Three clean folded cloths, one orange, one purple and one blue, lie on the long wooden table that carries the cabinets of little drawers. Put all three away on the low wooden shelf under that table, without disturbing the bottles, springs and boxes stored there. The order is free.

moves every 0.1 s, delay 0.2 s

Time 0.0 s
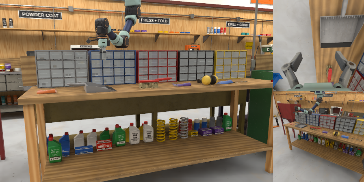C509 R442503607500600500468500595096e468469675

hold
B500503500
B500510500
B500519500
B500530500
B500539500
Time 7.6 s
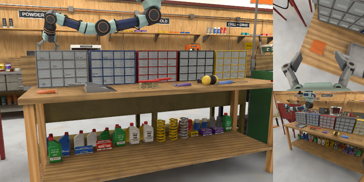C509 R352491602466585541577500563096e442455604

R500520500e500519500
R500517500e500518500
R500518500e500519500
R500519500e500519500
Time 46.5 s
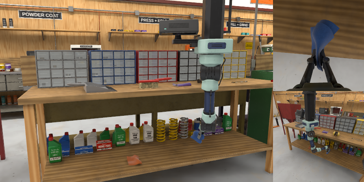C509 R625671680481590539590500544008e614610584

R436522507502497501500
R437522503502496502500
R440522501502496502500
R447524498502496502500
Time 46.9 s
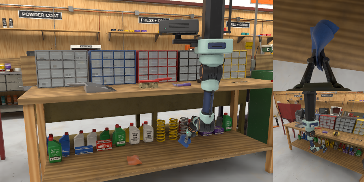C509 R595682682478589540587499549008e610610585

R455527496502497502500
R468532496
R479536497500499501500
R487533498
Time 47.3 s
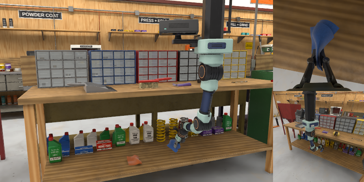C509 R577695681476588541586500551008e606609589

R493527499
R497519499
R500512499
R501506499
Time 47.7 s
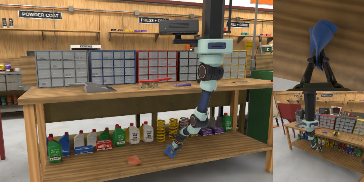C509 R574705680475588541586500551008e603606598

hold
hold
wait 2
R501503501500500499516
R501505503500500499540
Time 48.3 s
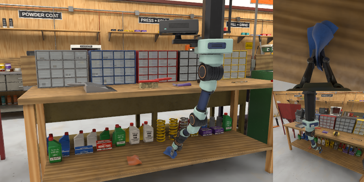C509 R574706680475588541586500552008e603606599

R500504503
R500503503500500500540
R500504500500500500540
R501504500500500500540
